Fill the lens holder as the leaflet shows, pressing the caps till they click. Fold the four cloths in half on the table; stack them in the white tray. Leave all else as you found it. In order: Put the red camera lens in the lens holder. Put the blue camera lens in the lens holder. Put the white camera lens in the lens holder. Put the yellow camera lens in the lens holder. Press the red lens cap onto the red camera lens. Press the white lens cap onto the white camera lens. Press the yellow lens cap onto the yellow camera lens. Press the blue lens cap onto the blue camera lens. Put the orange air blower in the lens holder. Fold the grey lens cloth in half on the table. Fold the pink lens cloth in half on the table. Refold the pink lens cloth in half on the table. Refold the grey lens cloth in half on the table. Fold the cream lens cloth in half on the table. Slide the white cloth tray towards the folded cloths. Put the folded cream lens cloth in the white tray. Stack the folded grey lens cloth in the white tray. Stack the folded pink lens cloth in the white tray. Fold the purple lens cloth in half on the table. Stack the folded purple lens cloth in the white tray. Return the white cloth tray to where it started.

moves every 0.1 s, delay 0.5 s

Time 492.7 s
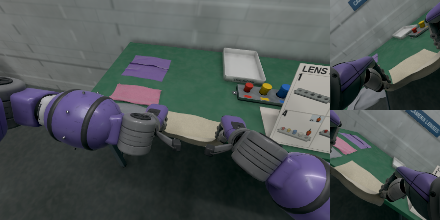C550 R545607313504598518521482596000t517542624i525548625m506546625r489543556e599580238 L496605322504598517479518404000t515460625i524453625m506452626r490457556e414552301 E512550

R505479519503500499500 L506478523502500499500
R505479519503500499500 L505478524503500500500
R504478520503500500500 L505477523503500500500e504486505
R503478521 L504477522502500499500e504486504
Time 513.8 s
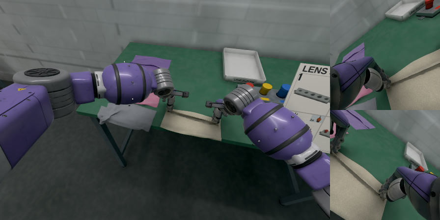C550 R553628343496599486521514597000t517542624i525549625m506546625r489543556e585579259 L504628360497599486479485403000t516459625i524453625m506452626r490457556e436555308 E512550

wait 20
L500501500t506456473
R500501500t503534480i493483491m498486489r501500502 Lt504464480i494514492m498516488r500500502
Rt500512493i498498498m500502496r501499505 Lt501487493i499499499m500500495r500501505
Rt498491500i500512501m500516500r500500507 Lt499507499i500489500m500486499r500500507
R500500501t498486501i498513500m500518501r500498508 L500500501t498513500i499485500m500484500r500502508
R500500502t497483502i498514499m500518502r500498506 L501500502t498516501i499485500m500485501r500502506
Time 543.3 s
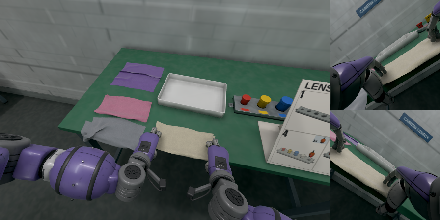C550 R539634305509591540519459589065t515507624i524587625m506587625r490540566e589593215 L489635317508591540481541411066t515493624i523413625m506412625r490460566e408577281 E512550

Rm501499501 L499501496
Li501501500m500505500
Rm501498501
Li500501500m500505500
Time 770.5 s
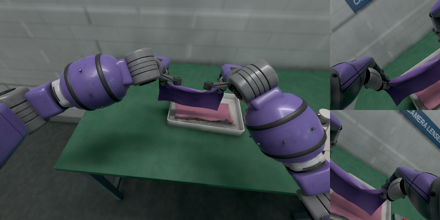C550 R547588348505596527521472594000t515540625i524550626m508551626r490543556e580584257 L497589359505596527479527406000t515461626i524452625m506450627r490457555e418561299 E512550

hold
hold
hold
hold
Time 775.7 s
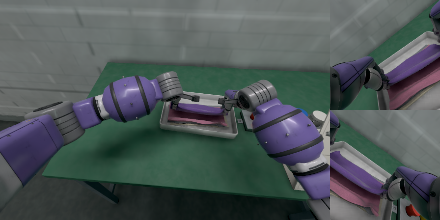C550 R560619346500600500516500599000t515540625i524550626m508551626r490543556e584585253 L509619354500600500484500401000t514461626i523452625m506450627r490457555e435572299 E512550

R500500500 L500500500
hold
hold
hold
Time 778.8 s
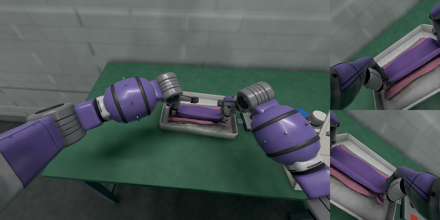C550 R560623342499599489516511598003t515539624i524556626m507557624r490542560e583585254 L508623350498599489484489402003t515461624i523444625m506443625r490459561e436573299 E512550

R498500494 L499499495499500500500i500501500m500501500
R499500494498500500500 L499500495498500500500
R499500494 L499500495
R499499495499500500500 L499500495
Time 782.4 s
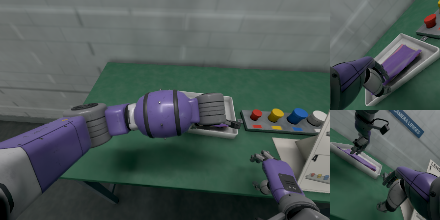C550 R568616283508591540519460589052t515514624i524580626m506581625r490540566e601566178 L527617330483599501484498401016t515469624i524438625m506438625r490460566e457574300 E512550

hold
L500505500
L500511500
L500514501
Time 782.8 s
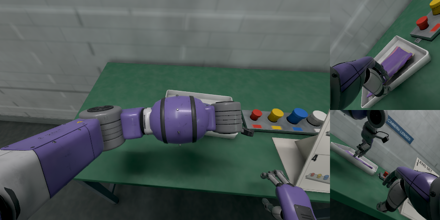C550 R572619274510587549518450585052t515514624i524580626m506581625r490540566e595562167 L532618329479598503484500401016t515469624i524438625m506438625r490460566e463574299 E512550

L501513501
L501514500
L500513500
L500508500
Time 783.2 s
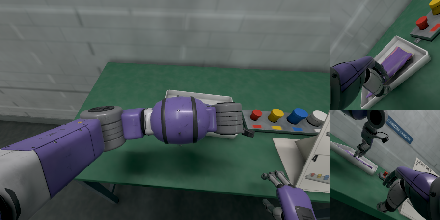C550 R572619273510587549518450585052t515514624i524580626m506581625r490540566e595562167 L532619329480598503484500401017t515469624i524438625m506438625r490460566e462575298 E512550

hold
hold
L500500500
Lt500497500i500502500m500503500
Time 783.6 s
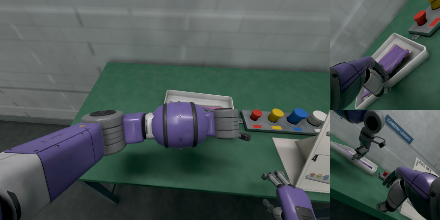C550 R572619273510587548518450585052t515514624i524580626m506581625r490540566e595562167 L533625329479598503484500401017t515469624i524438625m506438625r490460566e463577296 E512550

Lt500495500i500504500m500505500
Lt500495500m500505500
Lt500495500i500504500m500505500
Lt500495500i500504500m500505500
Lt500495500i500504500m500505500
Lt500499500i499505500m500506500
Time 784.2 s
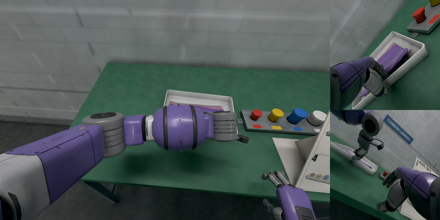C550 R572619273510587548518450585052t515514624i524580626m506581625r490540566e595562167 L533627329480598503484500401014t515468624i524438625m506439625r490460566e463577296 E512550

Lt500500499i499505500m500501499
Li500505500m500500499
Lt501488496i499504498m500506496
Lt503471488i497511494m499515493r500499498
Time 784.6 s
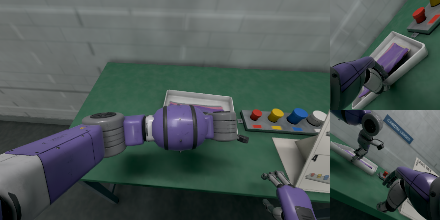C550 R572619273510587548518450585052t515514624i524580626m506581625r490540566e595562167 L532627329480598503484500401002t515462625i524444625m506445626r490460566e463577296 E512550

Lt506458477i495518489m498521488r500500497
Lt507456474i495521489m496522487
Lr500500497
Lm497522486r500500497
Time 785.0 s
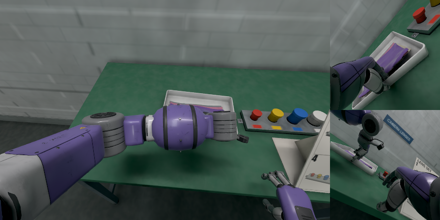C550 R572619273510587548518450585052t515514624i524580626m506581625r490540566e595562166 L532627329480598503484500401002t515463624i524447626m506446626r490460566e463577296 E512550

Lt507457473
L500499501r500500497
hold
hold
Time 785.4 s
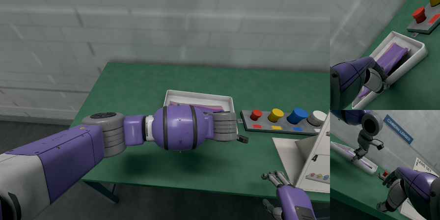C550 R572619273510587548518450585052t515514624i524580626m506581625r490540566e595562167 L532627329480598503484500401000t515460624i522447625m507447625r490460563e463577296 E512550

L500500501m498523486r500499498
hold
L499500505500502500500
L498499514500505500500r500499499
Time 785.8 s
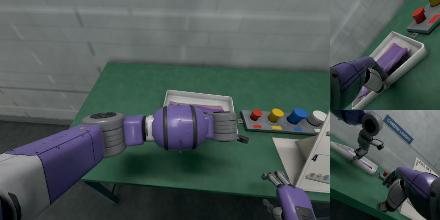C550 R572619273510587548518450585052t515514624i524580626m506581625r490540566e595562167 L533627329480598503484500401000t515459624i522447625m506447626r490460559e463577296 E512550

L496499521500506500500e492490508
L495499523500507500500
L495500522500508500500i496522489r500499499
L496500522500508500500
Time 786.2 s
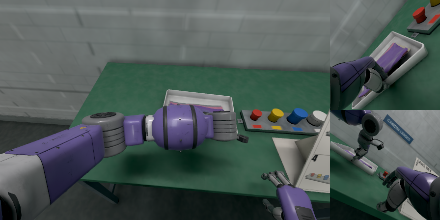C550 R572619273510587548518450585052t515514624i524580626m506581625r490540566e595562167 L533627329480598504483500401000t514459624i522447625m506447626r490459557e462577296 E512550

L495500523500508500500
L496500522500509500500
L496500522500510500500
L495500523500510500500
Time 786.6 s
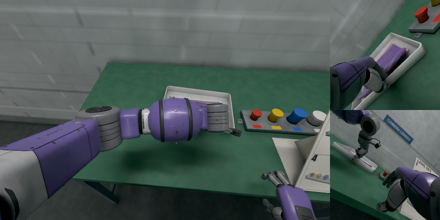C550 R572619274510587548518450585052t515514624i524580626m506581625r490540566e595562167 L531627338480598506474500403000t515460624i522447625m506448626r490458556e459573299 E512550

L495500522500510499500
L494500522500510499500
L494499523500510500500
L495499523500510500500
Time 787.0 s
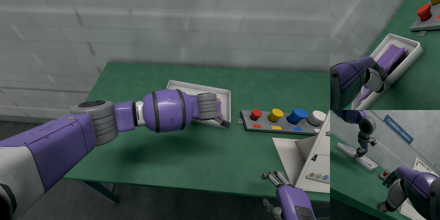C550 R572619274510587549518450585052t515514624i524580626m506581625r490540566e595562167 L529627348480598508462500408000t515460624i523447625m506448626r490457556e456571302 E512550

L497499518500508500500e498491506
L498499508
hold
L500499500
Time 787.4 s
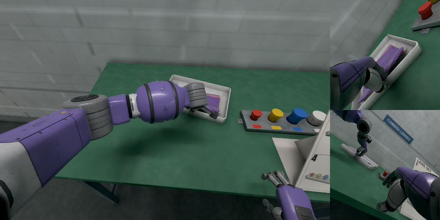C550 R572619274510587548518450585052t515514624i524580626m506581625r490540566e595562167 L527627357482598511448500414000t516460624i523447626m506449625r490457556e453568304 E512550

hold
hold
hold
hold
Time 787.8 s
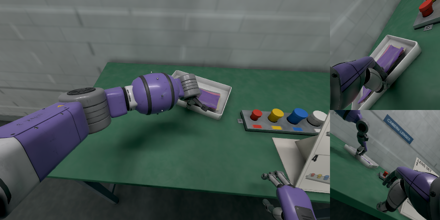C550 R572619273510587548518450585052t515514624i524580626m506581625r490540566e595562166 L526626363483598512441500419000t516460624i523446626m506448625r490457556e453565305 E512550

hold
L499500500
L498500500 B500500498
L496500499 B501500497
L494500499500499500500 B501499495
L493500500 B502499494
R500500500 L491499500500499500500 B502498493
L489500500500498500500 B502498492
L487500499500498500500 B502498490
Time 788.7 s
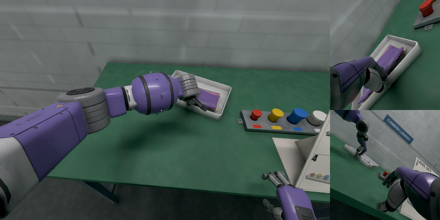C550 R572619273510587548518450585052t515514624i524580626m506581625r490540566e595562166 L525626363483598512441500419000t516460624i523446626m506448625r490457556e452566305 E512550

L485500499500498500500 B503498488
L483500499500497500500 B504498487
L482500499500497500500 B504498486
L481499499499497500500 B504497485
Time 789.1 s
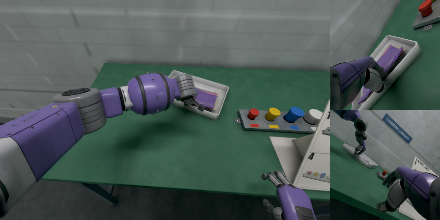C550 R572619273510587548518450585052t515514624i524580626m506581625r490540566e595562166 L522626363483598512443500418000t516460624i523446626m506448625r490457556e449566305 E512550

L480499498499497500500 B504497484
L478500497500497500500 B505496483
L476501497500496500500e480497497 B505496482
L476500498500496501500 B505496481
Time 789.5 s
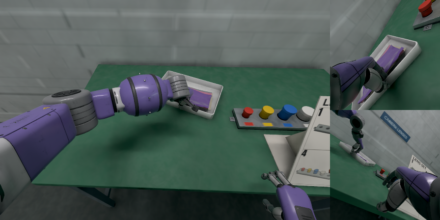C550 R572619273510587549518450585052t515514624i524580626m506581625r490540566e595562166 L515627363482598512446500416000t516460624i523446626m506448625r490457556e443567304 E512550

L474499497500496501500 B505496480
L473500496500496500500 B505496479
L473500495500496500500 B506496478
L472500494499495500500 B506496477
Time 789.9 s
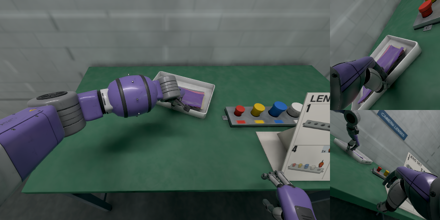C550 R572619273510587549518450585052t515514624i524580626m506581625r490540566e595562166 L506627362482598510450500413000t516460624i523446626m506449625r490457556e435566303 E512550

L472500494499495500500 B506496477
L471499494500495500500 B506495477
L469500492500495500500 B507495476
L470500492500495500500e476493490 B507495475
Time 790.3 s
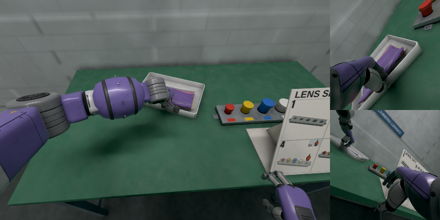C550 R572619274510587549518450585052t515514624i524580626m506581625r490540566e595562166 L495627360481598510455500411000t516460624i523446626m506448625r490457556e426566301 E512550

L470500492500495500500 B506495475
L470499491500495500500 B506495475
L469500489499495501500 B507495475
L470500489499495501500 B507495475
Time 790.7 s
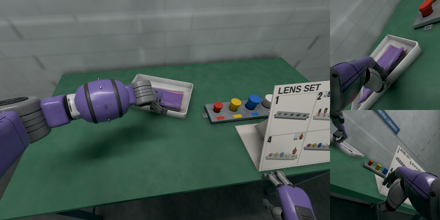C550 R572619274510587549518450585052t515514624i524580626m506581625r490540566e595562167 L480627357481598508463500407000t516460624i523446626m506448625r490457556e415565295 E512550

L470500490500495500500 B507496475
L471499489500495500500 B506496475
L471500488500495500500 B506495475
L471500487500495500500 B506495476
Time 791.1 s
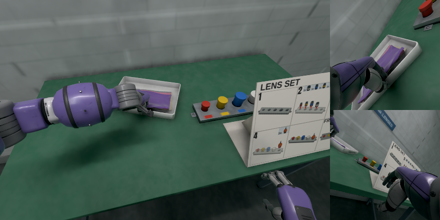C550 R572619274510587549518450585052t515514624i524580626m506581625r490540566e595562166 L469626354480598507469500405000t516460624i523446626m506448625r490457556e406562292 E512550

L472500487500495500500 B507495476
L473500487499496500500 B507495477
L474500487499496500500 B506496477
L475500487500495500500 B506496477
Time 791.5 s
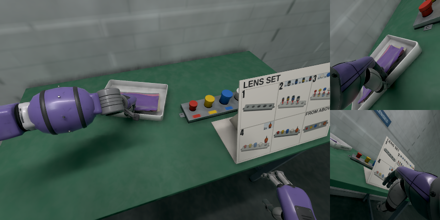C550 R572619273510587549518450585052t515514624i524580626m506581625r490540566e595562166 L456626349480598505476500403000t516460624i523446626m506449625r490457556e397559285 E512550

L476499487500495500500 B506496478
L477500487500496500500 B505496479
L478500487500496500500 B505496480
L479500487500496500500 B505496481
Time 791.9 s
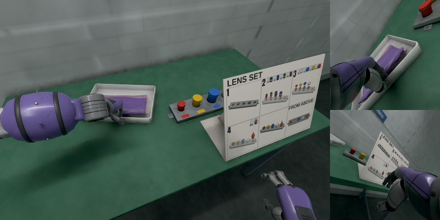C550 R572619273510587549518450585052t515514624i524580626m506581625r490540566e595562166 L444627343480598503483500402000t516460624i523446626m506449625r490457556e389554278 E512550

L480500488499496501500 B505496482
L482499488499497500500 B505497483
L483499489500497500500 B504497484
L484500490500497500500 B504497485
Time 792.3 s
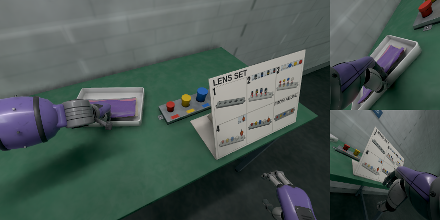C550 R572619273510587548518450585052t515514624i524580626m506581625r490540566e595562166 L434627337480598503489500401000t516460624i523446626m506449625r490457556e384549271 E512550

L485500490500497500500 B504497486
L487500491500498500500 B503498488
L489500492500498500500 B503498489
L489499492500498500500 B503498490
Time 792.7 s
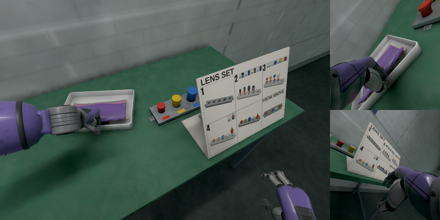C550 R572619273510587549518450585052t515514624i524580626m506581625r490540566e595562166 L425626332479598501494500400000t516460624i523446626m506449625r490457556e380544267 E512550

L492500493499498500500 B502498491
L493500494 B502499492
L494500495500499500500 B502499494
L495500497 B501499496
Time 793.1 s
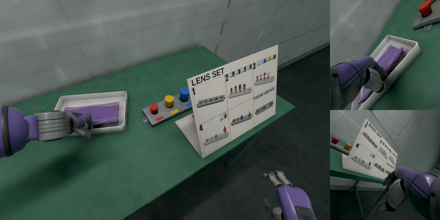C550 R572619273510587548518450585052t515514624i524580626m506581625r490540566e595562166 L419626328479598501498500400000t516460624i523446626m506449625r490457556e377540263 E512550

L497499498500499500500 B501499497
hold
hold
L500500500
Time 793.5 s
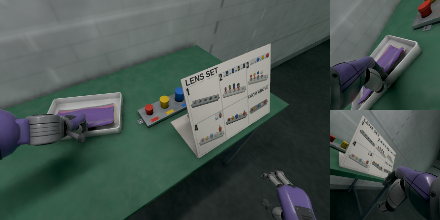C550 R572619274510587549518450585052t515514624i524580626m506581625r490540566e595562167 L416626325479598500501500400000t516460624i523446626m506449625r490457556e376538261 E512550

hold
hold
L497500504500504500500
L494500508500508500500
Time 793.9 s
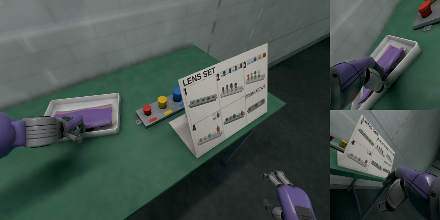C550 R572619273510587548518450585052t515514624i524580626m506581625r490540566e595562167 L415626324479598499502500400000t516460624i523446626m506449625r490457556e376537260 E512550

L492499509500510500500
L492499509500510500500
L492499510500510500500
L493500510500510500500
L493500509500509500500
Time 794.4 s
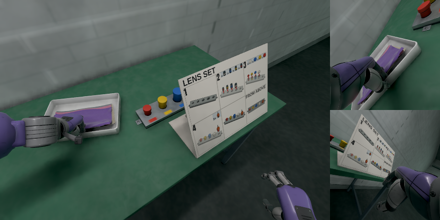C550 R572619274510587549518450585052t515514624i524580626m506581625r490540566e595562167 L414627325479598500498500400000t517460624i523446626m506449625r490457556e376536260 E512550

L493500509500510500500
L494500511501511500500
L495500512500511500500
L496501511500511500500
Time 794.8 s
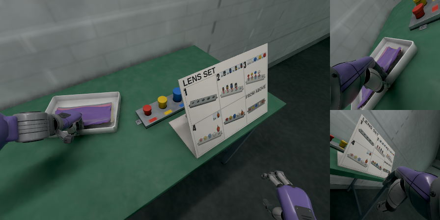C550 R572619273510587548518450585052t515514624i524580626m506581625r490540566e595562167 L411626330480598503483500401000t517460624i523446626m506450625r490457556e375534259 E512550

L496501512500511500500
L496501511500511500500
L496501512500511500500
L495501512500511501500
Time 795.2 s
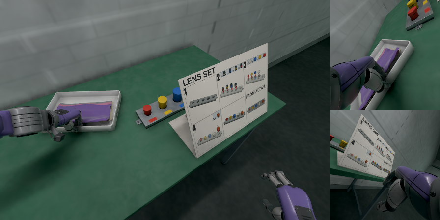C550 R572619273510587548518450585052t515514624i524580626m506581625r490540566e595562167 L408627334480598507468500405000t518460624i523446626m506451625r490457556e375534259 E512550

L495501511500511501500
L497501507500507500500
hold
hold
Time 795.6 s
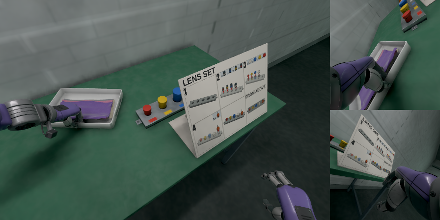C550 R572619274510587548518450585052t515514624i524580626m506581625r490540566e595562167 L406627339482598509453500411000t519460624i523445626m506452624r490457556e376535260 E512550

hold
hold
L496501494500503500500
L492501488500505500500
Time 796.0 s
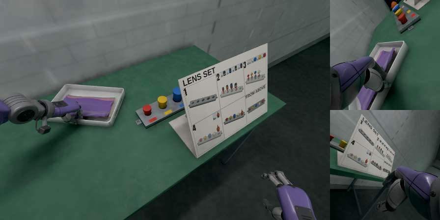C550 R572619274510587548518450585052t515514624i524580626m506581625r490540566e595562167 L405627343483598511444500417000t520460624i523445626m506453624r490457556e376537262 E512550

L490501483500505501500t501456473i495526487
L490501482500505501500
L491501483500505500500
L490501484499505500500
L488501487499505500500
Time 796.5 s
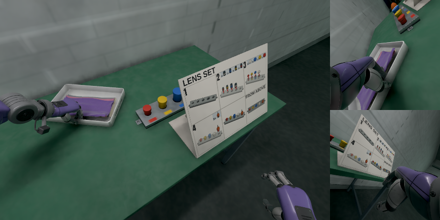C550 R572619273510587548518450585052t515514624i524580626m506581625r490540566e595562167 L404626341483598512441500419000t520459624i523444626m506453624r490457556e376535260 E512550

L485501490499506500500
L484501491500506500500
L484501492500506500500
L485501492500507500500
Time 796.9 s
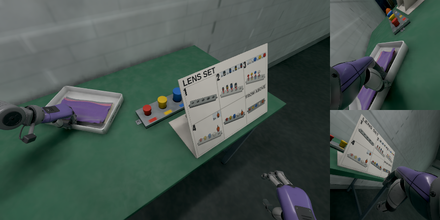C550 R572619273510587548518450585052t515514624i524580626m506581625r490540566e595562167 L400626335484598514436500423000t521458624i523444627m506452624r490457556e374530257 E512550

L485501493500507500500t500458474i495527486m498519487
L482501497500508501500
L480501503500509501500
L480500507500510500500
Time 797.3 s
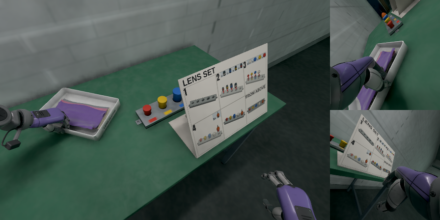C550 R572619273510587548518450585052t515514624i524580626m506581625r490540566e595562167 L394626330485598515430500429000t521458624i523444627m506452624r490457556e374529254 E512550

L480500508500511500500
L481500508500511500500t498458474m498517488
L483500507500509501500
L489500505500505501500
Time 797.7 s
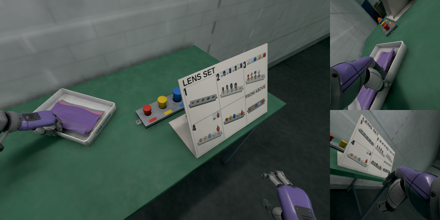C550 R572619274510587549518450585052t515514624i524580626m506581625r490540566e595562167 L388626329487598516422500437000t522458624i523444627m506452624r490457556e374529254 E512550

L496500502
L499500500500501500500
hold
hold
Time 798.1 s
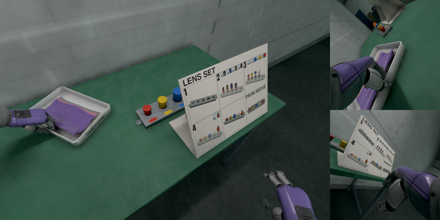C550 R572619273510587548518450585052t515514624i524580626m506581625r490540566e595562167 L380626332490598518414500450000t522458624i523444627m506453624r490457556e375533259 E512550

hold
hold
hold
L501501499t497458474m498516489
